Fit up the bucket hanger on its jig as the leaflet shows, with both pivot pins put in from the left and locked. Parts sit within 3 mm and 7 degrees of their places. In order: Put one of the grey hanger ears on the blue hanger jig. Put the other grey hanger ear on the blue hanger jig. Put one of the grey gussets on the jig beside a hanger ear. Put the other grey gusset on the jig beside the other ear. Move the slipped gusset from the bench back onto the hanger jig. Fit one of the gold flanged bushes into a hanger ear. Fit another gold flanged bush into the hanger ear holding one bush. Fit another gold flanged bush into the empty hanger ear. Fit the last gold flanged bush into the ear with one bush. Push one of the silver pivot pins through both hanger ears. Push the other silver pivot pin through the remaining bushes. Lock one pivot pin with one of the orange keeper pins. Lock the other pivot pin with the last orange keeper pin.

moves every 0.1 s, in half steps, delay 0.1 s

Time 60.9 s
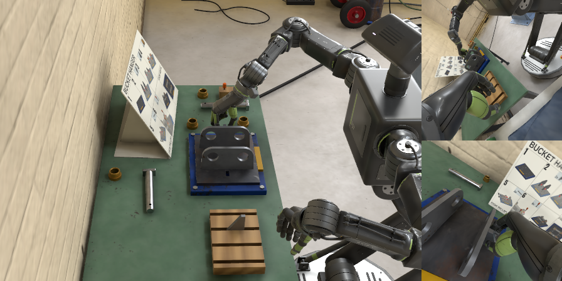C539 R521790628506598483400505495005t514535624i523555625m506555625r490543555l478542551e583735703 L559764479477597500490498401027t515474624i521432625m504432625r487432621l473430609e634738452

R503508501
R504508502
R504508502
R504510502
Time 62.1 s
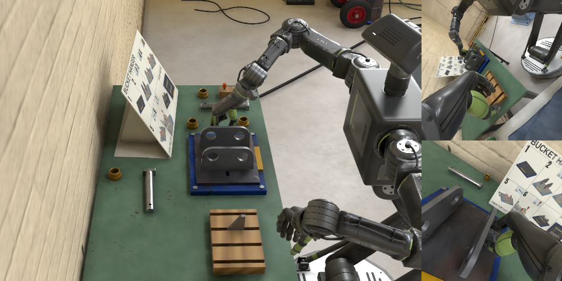C539 R521792628506598483400505495005t515535624i523555625m506555625r490543555l478542551e583736703 L559764479477597500490498401027t515474624i521432625m504432625r487432621l473430609e634738452

R503504501
R504506502
R504510502498500501500
hold
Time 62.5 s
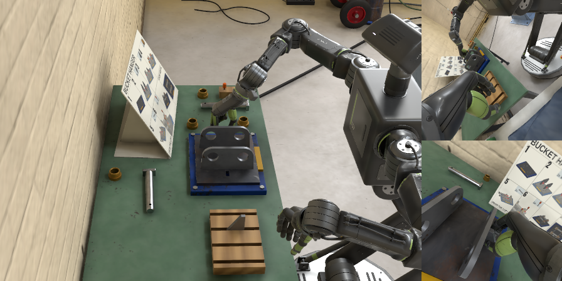C539 R521792628505598483400504495005t515535624i523555625m506555625r490543555l478542551e583736703 L559764479477597500490498401027t515474624i521432625m504432625r487432621l473430609e634738452

R504496502
R504496502502500499500
hold
hold
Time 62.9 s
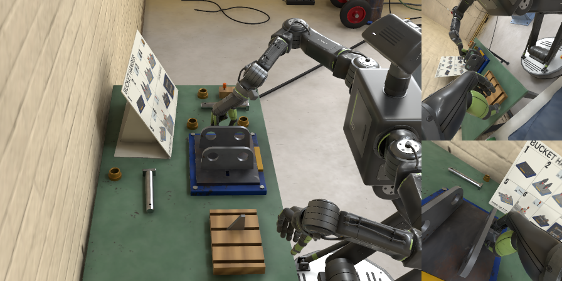C539 R521792628505598483400504495005t515535624i523555625m506555625r490543555l478542551e583736703 L559764479477597500490498401027t515474624i521432625m504432625r487432621l473430609e634738452

R501498502
hold
R503498501
R504496502
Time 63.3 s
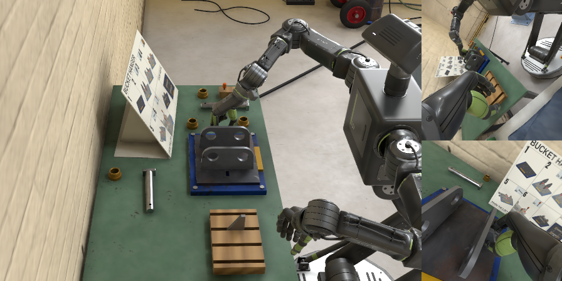C539 R521792628505598483400504495005t515535624i523555625m506555625r490543555l478542551e583736703 L559764479477597500490498401027t515474624i521432625m504432625r487432621l473430609e634738452

R504492502
R503488501
R503486501
R502486503
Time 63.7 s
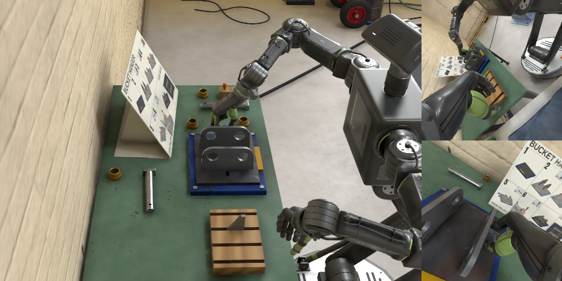C539 R521791628505598483400504495005t515535624i523555625m506555625r490543555l478542551e583736703 L559764479477597500490498401027t515474624i521432625m504432625r487432621l473430609e634738452

R502490503
hold
R503496501
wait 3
R503498501
R503500501
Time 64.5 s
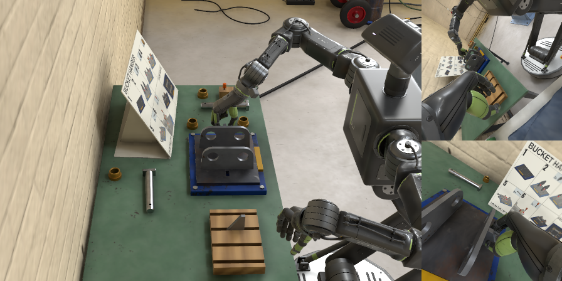C539 R522790628505598483400504495005t515535624i523555625m506555625r490543555l478542551e583735703 L559764479477597500490498401027t515474624i521432625m504432625r487432621l473430609e634738452

R506504501
R504508502t501518493i499492497
R503508501
R501508502
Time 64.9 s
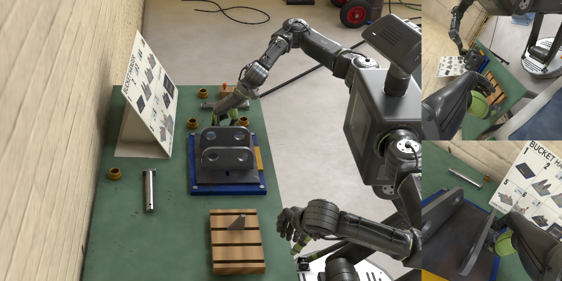C539 R522791628505598483400504495005t515535624i523555625m506555625r490543555l478542551e583736703 L559764479477597500490498401027t515474624i521432625m504432625r487432621l473430609e634738452

R503508501
R504508502
R501496502
R503496501
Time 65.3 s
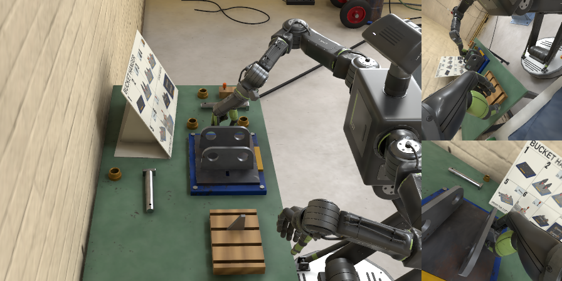C539 R522792628504598483400503495005t515536623i524555625m506556625r490543555l478542551e583737703 L559764479477597500490498401027t515474624i521432625m504432625r487432621l473430609e634738452

hold
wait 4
R503500501
R504502502
R504504502t503517494
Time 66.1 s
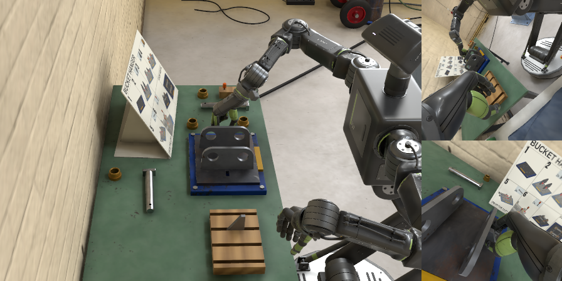C539 R522792628505598483400504495005t515536623i524555625m506556625r490543555l478542551e583736703 L559764480477597500490498401027t515474624i521432625m504432625r487432621l473430609e634738452

R503508501
R503510501
R501498502
hold
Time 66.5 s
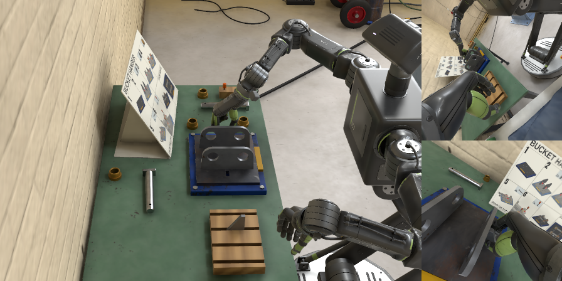C539 R522792628504598483400503495005t515536623i524555625m506555625r490543555l478542551e583737703 L559764480477597500490498401027t515474624i521432625m504432625r487432621l473430609e634738452

R501498502
R503498501
hold
hold
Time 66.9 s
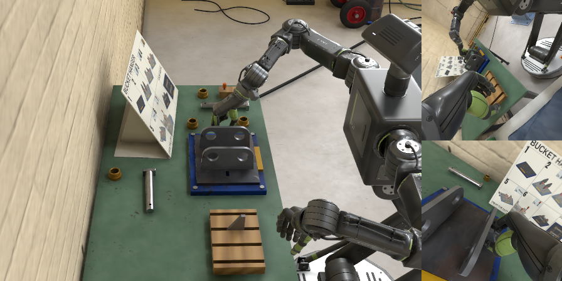C539 R522792628505598483400504495005t515536624i524555625m506555625r490543555l478542551e583737703 L559764479477597500490498401027t515474624i521432625m504432625r487432621l473430609e634738452

R503496501
R503492501
R501488502
R501486502
R501486502
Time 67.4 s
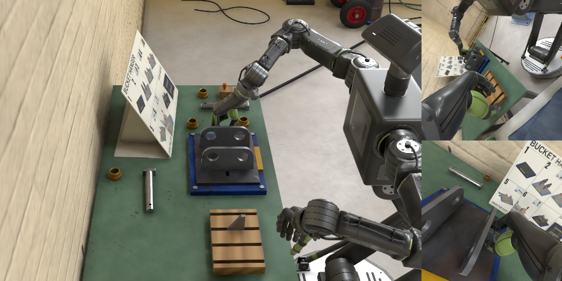C539 R522791628505598483400504495005t515536624i524555625m506555625r490543555l478542551e583736703 L559764480477597500490498401027t515474624i521432625m504432625r487432621l473430609e634738452

R501488502499500498500
hold
hold
hold
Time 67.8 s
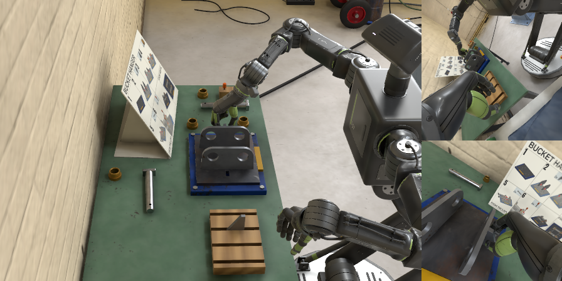C539 R522789628506598483400505495005t515536624i524555625m506555625r490543555l478542551e583736703 L559764479477597500490498401027t515474624i521432625m504432625r487432621l473430609e634738452

R501498502
R499500503
R499502503
R501506502
R504508502
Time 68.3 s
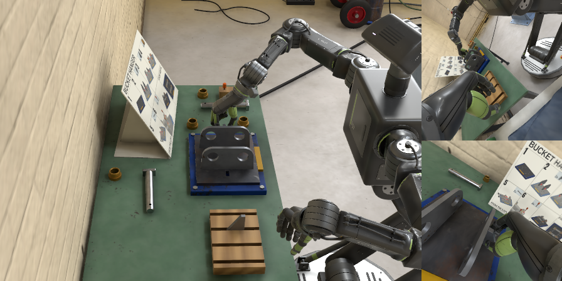C539 R521790628506598483400505495005t515536624i524555625m506555625r490543555l478542551e583736703 L559764479477597500490498401027t515474624i521432625m504432625r487432621l473430609e634738452

R504508502
R501508502
R501508502
R504508502
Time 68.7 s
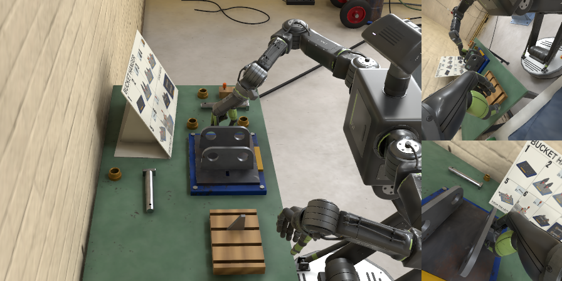C539 R521792628505598483400505495005t515536624i524555625m506555625r490543555l478542551e583737703 L559764479477597500490498401027t515474624i521432625m504432625r487432621l473430609e634738452

R504496502
hold
hold
R501498502
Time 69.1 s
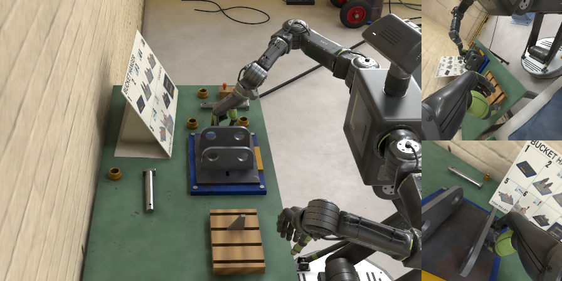C539 R521792628506598483400505495005t515536624i524555625m506555625r490543555l478542551e583737703 L559764479477597500490498401027t515474624i521432625m504432625r487432621l473430609e634738452

hold
hold
R503500501t501511497i499495498m500495498
Rt500502500i500499500m500499500
Rt500498500i500502500m500502500
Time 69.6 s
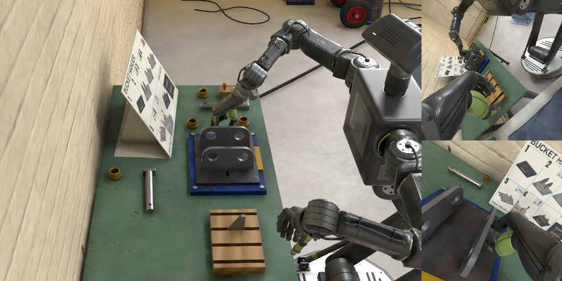C539 R521792628506598483400505495005t515535624i524556625m506556625r490543555l478542551e583737703 L559764479477597500490498401027t515474624i521432625m504432625r487432621l473430609e634738452

Rt500496500i500504500m500504500
Rt500493500i500509500m500509500r500499502l500499501
Ri500508500m500508500
Rt500497500i500505500r500500505l500499504
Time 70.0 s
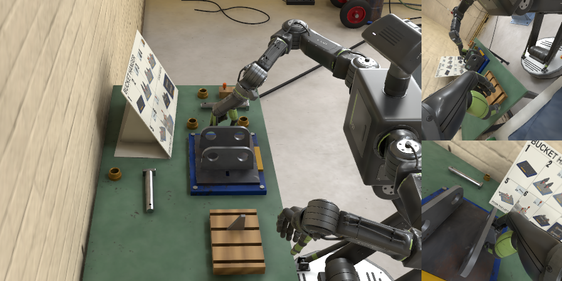C539 R521792628506598483400505495018t515530624i524563625m506562625r490542556l478541551e583737703 L559764479477597500490498401027t515474624i521432625m504432625r487432621l473430609e634738452

Rr500499504l501499503
Rr500499507l501499506
hold
Rr500499504l501499504
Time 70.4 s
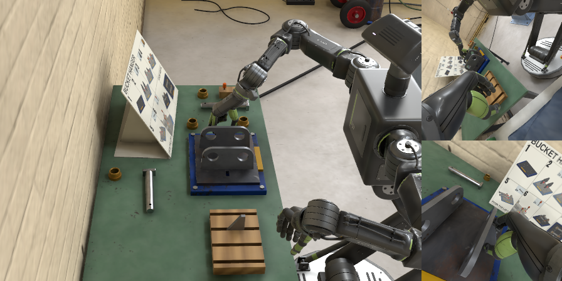C539 R521792628506598483400505495023t515528624i524566626m506566625r490541563l478539556e583737703 L559764479477597500490498401027t515474624i521432625m504432625r487432621l473430609e634738452

Rr500500502l500500502
Rr500500501
Rl500500501
Lt500507501i501492502m500496501r501503499
Lt500519502i501478502m501484502r501516489l502510497
Ri500499499 Lt500530500i502471500m502471501r502527470l505525484
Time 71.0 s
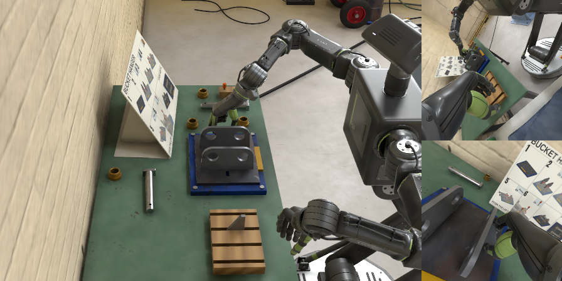C539 R521792628506598483400505495023t515528624i524566626m506566625r490540566l478539560e583737703 L559764479477597500490498401029t515475625i521430626m504432626r487433621l473430609e634738452

Lt500530498i502474498m502468499r502523453l506530466
Lt500521497m502477498l504520459
Ri499499500 Li501491498m501489498r501502480l501506472
Ll500500487
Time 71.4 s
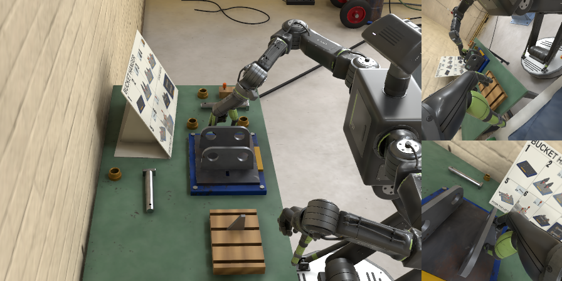C539 R521792628506598483400505495023t515528624i524566625m506566625r490540566l478539560e583737703 L559764479477597500490498401096t515509624i523398625m506397626r490461575l479462575e634738452

Lr500500498l501500496
R502488503 L497500509499500498500t500486502i500510501m500509500r500498496l500499496
R502468503 L483508530500498493500t500483502i500513501m500512500
R505446508 L467518552500496488500t500485501i500512500m500512500
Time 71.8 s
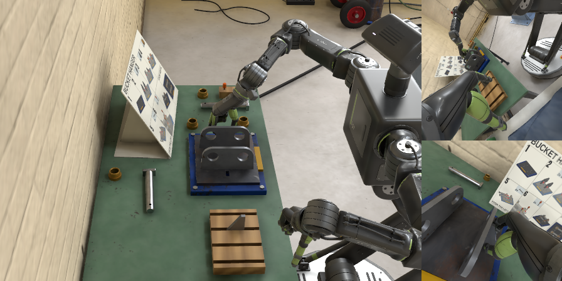C539 R522791628506598483400505495023t515528624i523565625m506566625r490540566l478539560e583737703 L559764480478597500490497401096t515509624i524397625m506396625r490461569l479462562e633738452

R512430523i501499500 L452526569500494486500t500490499i500509499m500512500r500500499
R521424544i501500500 L445530581501492483500t500491500i500511500m500512500
R533436567 L444532586500492481500t500487500i500512500m500512500
R543448582 L444532586500494481500t500488500i500512500m500512500
